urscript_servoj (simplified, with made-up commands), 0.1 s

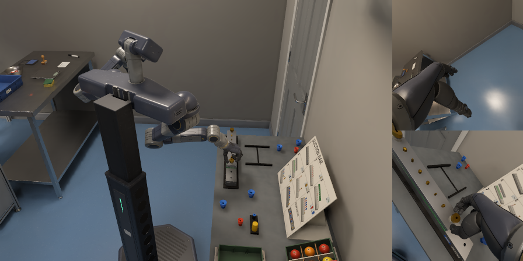R joints -81 44 125 125 -21 -60 -26, 352 -301 936, -1 -1 -100, 82 -57 0, 33, tips 14 23 124, 24 71 125, 6 71 125, -10 40 66, -22 39 60. L joints 84 76 -60 109 56 -98 44, 425 451 1184, 0 -1 -100, -82 -57 0, 96, tips 15 12 123, 21 -106 124, 4 -106 125, -13 -107 122, -28 -104 102. Torso joints 690. Base. Camera -813 -926 2023, 67 49 -56, 58 -81 -2
right: servoj([-1.4098, 0.7753, 2.1883, 2.1793, -0.3587, -1.0503, -0.4492])
right: rq_move(168)
right: set_thumb([0.014, 0.023, 0.124])
right: set_index([0.024, 0.071, 0.125])
right: set_middle([0.006, 0.071, 0.125])
right: set_ring([-0.010, 0.040, 0.066])
right: set_little([-0.022, 0.039, 0.060])
left: servoj([1.4738, 1.3302, -1.0416, 1.8984, 0.9803, -1.7044, 0.7597])
left: rq_move(0)
left: set_thumb([0.015, 0.012, 0.123])
left: set_index([0.021, -0.106, 0.124])
left: set_middle([0.004, -0.106, 0.125])
left: set_ring([-0.013, -0.107, 0.122])
left: set_little([-0.028, -0.104, 0.102])
set_torso([0.690])
set_base([0.000, 0.000, 0.0000])

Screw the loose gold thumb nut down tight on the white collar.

right: servoj([-1.4464, 0.4789, 2.2637, 2.1633, 0.0848, -1.3782, -0.8039])
right: rq_move(167)
right: set_little([-0.022, 0.040, 0.059])
left: servoj([1.4725, 1.3304, -1.0423, 1.8979, 0.9791, -1.7039, 0.7604])
set_base([0.000, 0.000, -0.0001])
